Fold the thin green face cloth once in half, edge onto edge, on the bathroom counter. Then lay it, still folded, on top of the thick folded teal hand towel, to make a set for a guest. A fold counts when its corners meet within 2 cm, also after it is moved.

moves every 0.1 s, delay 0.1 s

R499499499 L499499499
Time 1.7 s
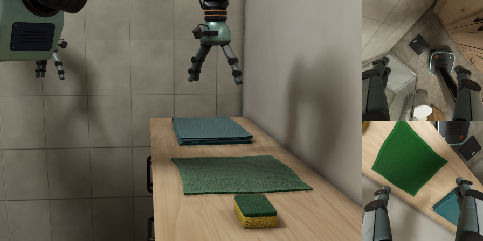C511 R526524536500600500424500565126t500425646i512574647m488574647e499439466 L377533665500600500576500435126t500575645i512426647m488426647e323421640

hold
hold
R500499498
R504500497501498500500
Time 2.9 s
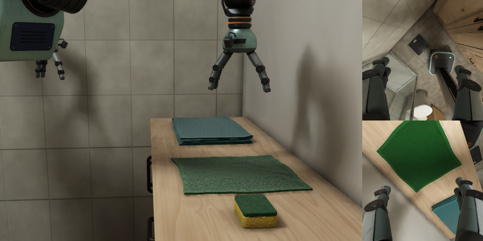C511 R545531528501600504408500540126t500425646i512574647m488574647e501451461 L377533665500600500576500435126t500575645i512426647m488426647e323421640

R527518473500485498500
R525520469499484499500
R522521467498485500500
R518523466498485500500
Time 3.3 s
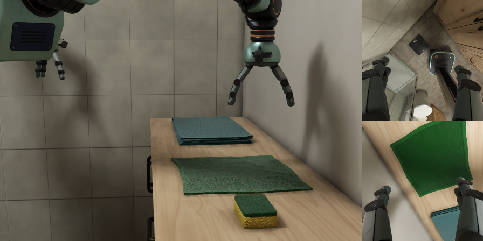C511 R557540515501600504402500518126t500425646i512574647m488574647e501462458 L377533665500600500576500435126t500575645i512426647m488426647e323421640

R514524466498486500500 L498500500
R510524468498487501500
R507522469498488502500
R503519473498490502500
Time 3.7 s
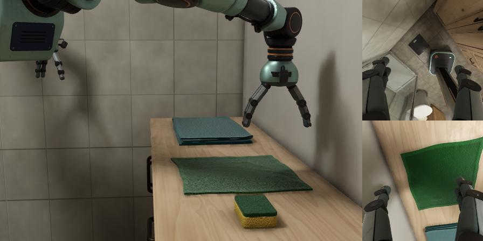C511 R562550502498600502400498498126t500425646i512574647m488574647e500472456 L377533665500600500576500435126t500575645i512426647m488426647e323421640

R500516477498492502500
R499513482499494501500
R499508488499496501500
R498503493
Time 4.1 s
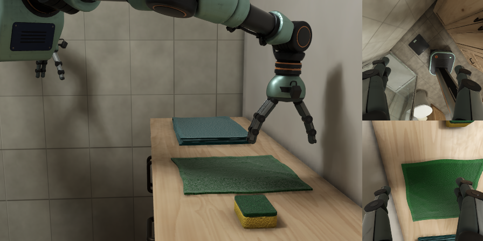C511 R563557494495600500401495489126t500425646i512574647m488574647e499477455 L377533665500600500576500435126t500575645i512426647m488426647e323421640

R498500497500499500500
hold
R498498500
hold
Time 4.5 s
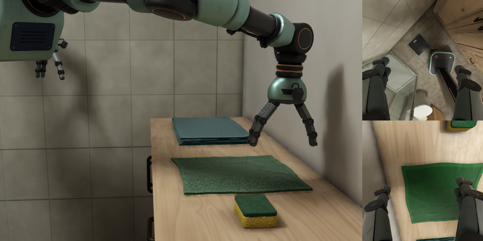C511 R563557493495600499401495488126t500425646i512574647m488574647e499477455 L377533665500600500576500435126t500575645i512426647m488426647e323421640

hold
hold
R502500497499500500500t500508500i500492500m500492500
R505503498499500501500t500512500i500488500m500488500
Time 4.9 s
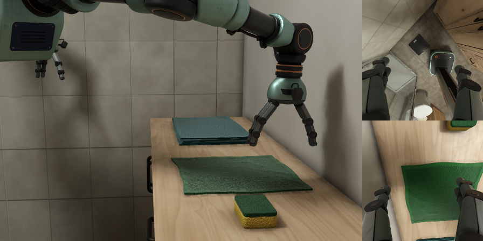C511 R564557493495600499401495488126t500427646i512572647m488572647e499481455 L377533665500600500576500435126t500575645i512426647m488426647e323421640

R505505500499500502500t500511500i500489500m500489500
R509508499t500509499i500490499m500490499
R514512498500500500500t500507500i500489500m500489500
R515513498501500498500t500506500i500489500m500489500
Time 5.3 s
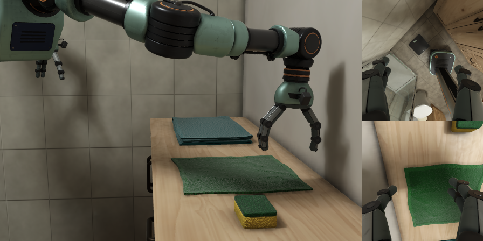C511 R568561492493600499401493488099t500440646i512557647m488557647e499498462 L377533665500600500576500435126t500575645i512426647m488426647e323421640

R512511497t500506500i500488500m500488500
R507506497500500498500t500507500i500489500m500489500
Rt500507500i500489500m500489500
Rt500508500i500488500m500488500
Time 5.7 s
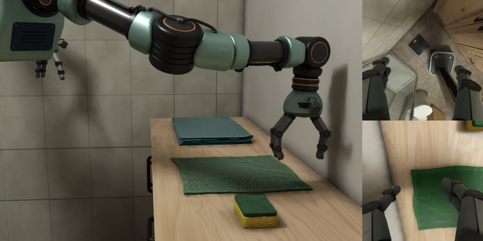C511 R572565492495600499401495488078t500448646i512543647m488543647e500502467 L377533665500600500576500435126t500575645i512426647m488426647e323421640

R498499499t500508500i500488500m500488500
Rt500509500i500488500m500488500
Rt500509500i500488500m500488500
Rt500510500i500495500m500495500
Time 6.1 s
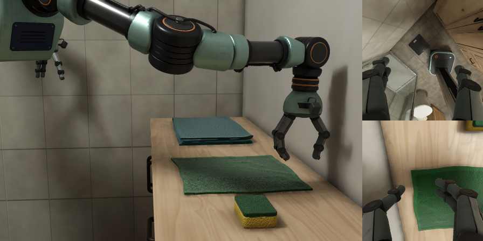C511 R572565492495600499401495488054t500458646i512530647m488530647e499502467 L377533665500600500576500435126t500575645i512426647m488426647e323421640

R497498499t500512500i500494500m500494500
R497497499t500512500
Rt500501499i500498499m500498499
Rt500508498i500492498m500492498
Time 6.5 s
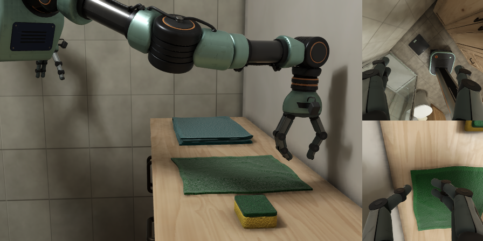C511 R572564491495600499401495488037t500470646i512524647m488524647e499501466 L377533665500600500576500435126t500575645i512426647m488426647e323421640

Rt500505500i500499500m500499500
Rt500508499i500496499m500496499
Rt500513497i500492498m500492498
Rt500500501i500503501m500503501
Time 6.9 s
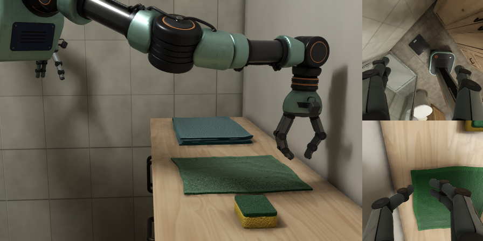C511 R572564491495600499401495488024t500478644i512519645m488519645e499501466 L377533665500600500576500435126t500575645i512426647m488426647e323421640

Rt500497501
hold
Rm500503500
Ri500501500
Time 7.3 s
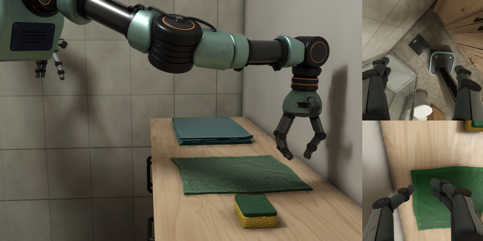C511 R572564491495600499401495488031t500475645i512524647m488524647e499501466 L377533665500600500576500435126t500575645i512426647m488426647e323421640

hold
hold
hold
hold
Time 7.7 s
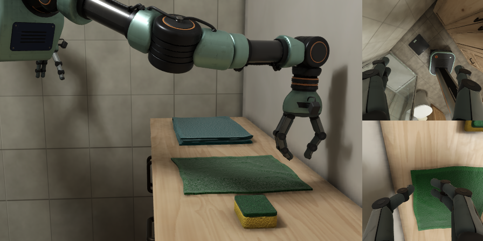C511 R572564491495600499401495488032t500475645i512524647m488524646e499501466 L377533665500600500576500435126t500575645i512426647m488426647e323421640

hold
hold
hold
hold
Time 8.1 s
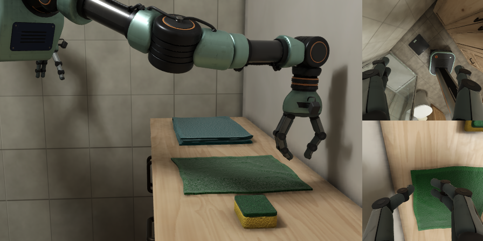C511 R572564491495600499401495488032t500475645i512524647m488524646e499501466 L377533665500600500576500435126t500575645i512426647m488426647e323421640

hold
hold
hold
hold
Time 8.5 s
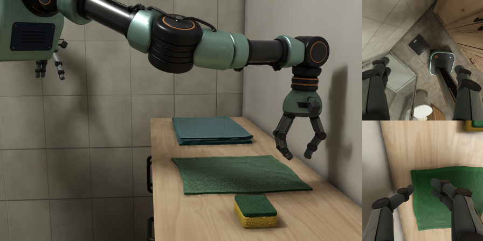C511 R572564491495600499401495488032t500475645i512524647m488524646e499501466 L377533665500600500576500435126t500575645i512426647m488426647e323421640

hold
hold
hold
hold
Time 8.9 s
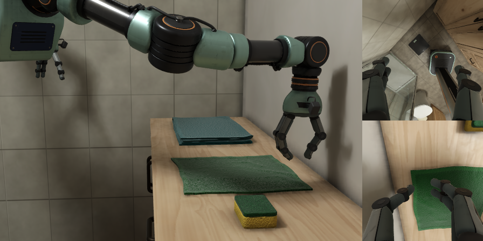C511 R572564491495600499401495488032t500475645i512524647m488524646e499501466 L377533665500600500576500435126t500575645i512426647m488426647e323421640

hold
hold
hold
hold
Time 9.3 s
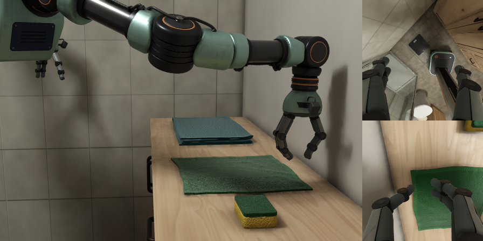C511 R572564491495600499401495488032t500475645i512524647m488524646e499501466 L377533665500600500576500435126t500575645i512426647m488426647e323421640

hold
hold
hold
hold
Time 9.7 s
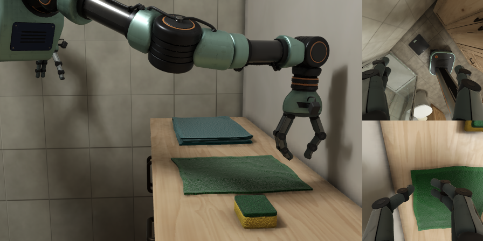C511 R572564491495600499401495488032t500475645i512524647m488524646e499501466 L377533665500600500576500435126t500575645i512426647m488426647e323421640

hold
hold
hold
hold
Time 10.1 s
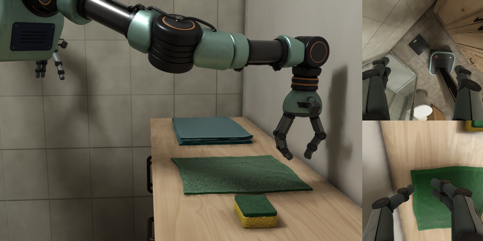C511 R572564491495600499401495488032t500475645i512524647m488524646e499501466 L377533665500600500576500435126t500575645i512426647m488426647e323421640

hold
R498500500
R499507500
R499515500
R499522500
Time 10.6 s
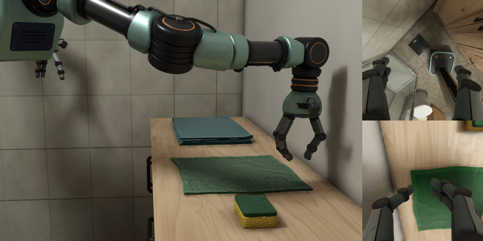C511 R572567492495600499401495488032t500475645i512524647m488524646e499503467 L377533665500600500576500435126t500575645i512426647m488426647e323421640

R500525500
R500523500
R500516500501501499500
R499507500
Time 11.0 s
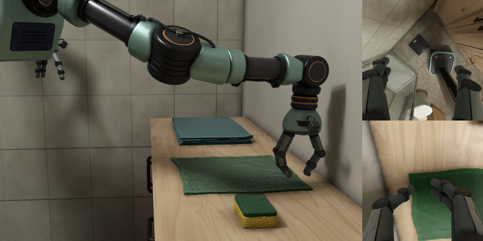C511 R572577492495600500401495488032t500475645i512524647m488524646e499508472 L377533665500600500576500435126t500575645i512426647m488426647e323421640

hold
hold
R499499499
R499501499
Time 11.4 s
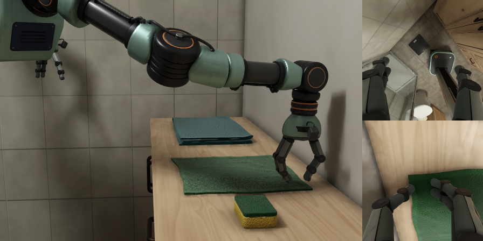C511 R572578492496600500401496489032t500475645i512524647m488524646e498508472 L377533665500600500576500435126t500575645i512426647m488426647e323421640

R499504499
R499505499
R499504499
R498504500
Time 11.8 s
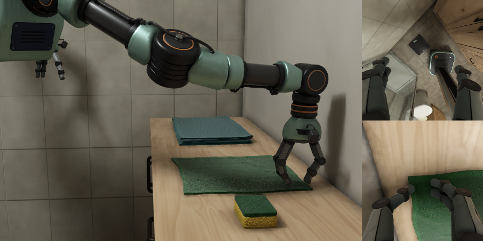C511 R573580491496600500401496489032t500475645i512524647m488524646e498509473 L377533665500600500576500435126t500575645i512426647m488426647e323421640

R498504500
R498505500
R499505500
R499499500
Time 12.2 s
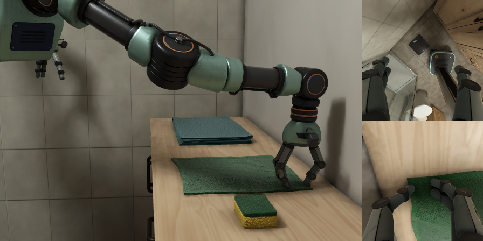C511 R572582492496600500401496489031t500475645i512524647m488524646e498510474 L377533665500600500576500435126t500575645i512426647m488426647e323421640

Rt500499501
R499500499
hold
hold
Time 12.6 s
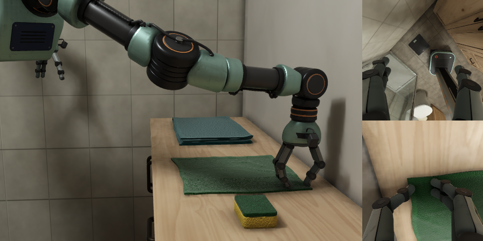C511 R573582492496600500401496489031t500476645i512524647m488524646e498510473 L377533665500600500576500435126t500575645i512426647m488426647e323421640

hold
R499502499
R499505499t500504500i500495500m500496500
Rt500505500
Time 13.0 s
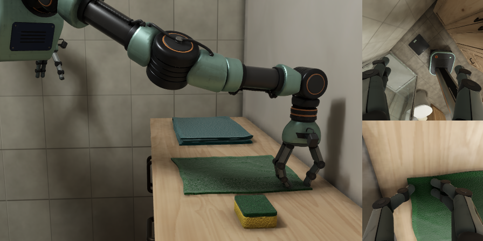C511 R573582492496600500401496489031t500476645i512524647m488524646e498510474 L377533665500600500576500435126t500575645i512426647m488426647e323421640

Ri500495500m500496500
Rt500504500i500494500m500495500
Rt500504500
Rt500504500i500495500m500495500
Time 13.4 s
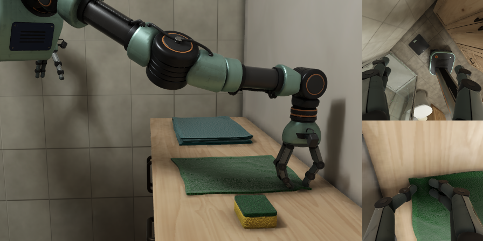C511 R573582492497600500401497489022t500480645i512519647m488520646e498510474 L377533665500600500576500435126t500575645i512426647m488426647e323421640

Rt500504500i500494500m500495500
Rt500504501m500495500
Ri500495500m500495500
Rt500504500i500495500m500495500
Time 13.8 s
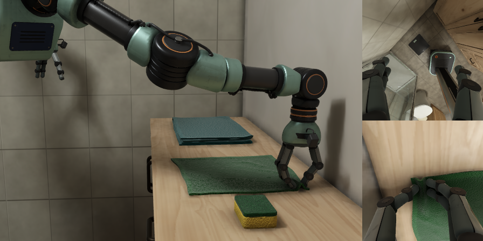C511 R573582492496600500401496489012t500485645i512514647m488515647e498510474 L377533665500600500576500435126t500575645i512426647m488426647e323421640

Rt500505500i500495500m500495500
Rt500505500i500495500m500495500
Rt500504500i500495500m500495500
Rt500504500i500494500m500495500
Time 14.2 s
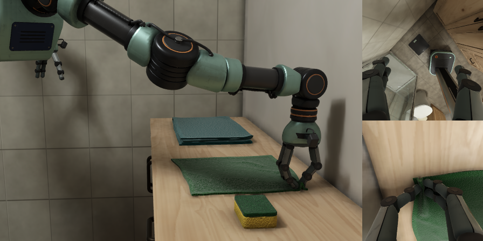C511 R572582492496600500401496489003t500489645i512509647m488510647e498510474 L377533665500600500576500435126t500575645i512426647m488426647e323421640

Rt500499500i500494500m500494500
Ri500498500m500494500
R499505499i500499499m500493499
Rt500506498i500494498m500495498
Rt500517492i500486493m500487493
Rt500526486i500478489m500480489
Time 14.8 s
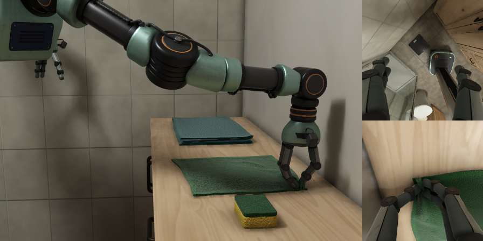C511 R572582492496600500401496489001t500488646i512506647m488506647e498510474 L376533665500600500576500435126t500575645i512426647m488426647e323421640

R499504499t500529483i500477487m500477487
R499499499
R498493499
R497486499
